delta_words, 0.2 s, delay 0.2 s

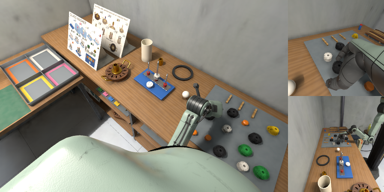R 349 672 382, 4 90 43, 100 0 -9, 47, tips 20 11 149, 19 101 150, 8 53 89, -13 48 79. Base. Camera 767, 0 82 57, 100 0 0

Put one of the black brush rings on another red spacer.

R right 40 down 17 near 49 cw 11 open 1t500500500i500500500m500500500r500500500
